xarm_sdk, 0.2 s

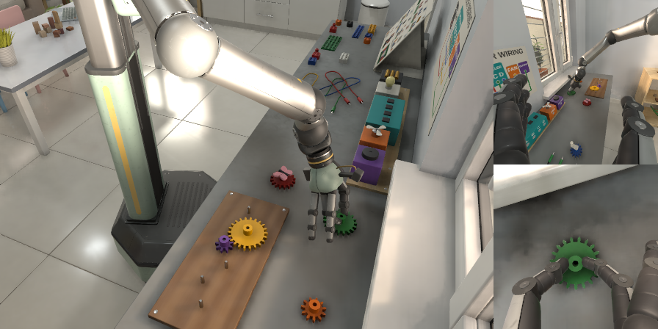R 556 -498 30, 38 -30 -87, -57 -82 3, 15, tips 0 -18 145, 23 95 135, 0 15 146, -23 97 133. L 482 121 412, 3 -100 -7, -99 -2 -12, 126, tips 0 76 145, 23 -74 147, 0 -74 147, -23 -74 147. Camera 349 -1119 714, -3 76 -65, 100 4 0
right.set_servo_cartesian([556.0, -498.5, 30.0, 178.2, -28.9, -34.1])
right.set_gripper_position(104)
right.move_thumb(0.0, -18.0, 144.8)
right.move_index(23.0, 95.3, 135.4)
right.move_middle(0.0, 15.2, 146.1)
right.move_ring(-23.0, 97.4, 133.4)
left.set_servo_cartesian([482.5, 120.6, 411.8, -120.4, -82.0, -148.1])
left.set_gripper_position(850)
left.move_thumb(0.0, 75.8, 144.9)
left.move_index(23.0, -74.1, 146.5)
left.move_middle(0.0, -74.1, 146.5)
left.move_ring(-23.0, -74.1, 146.5)

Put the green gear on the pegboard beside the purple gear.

right.set_servo_cartesian([554.0, -500.0, 48.9, 178.2, -28.9, -34.1])
right.set_gripper_position(5)
right.move_thumb(0.0, -5.7, 140.5)
right.move_index(23.0, 88.3, 140.4)
right.move_middle(0.0, -2.9, 138.5)
right.move_ring(-23.0, 91.4, 138.4)
left.set_servo_cartesian([482.3, 120.7, 411.9, -119.9, -81.9, -148.6])
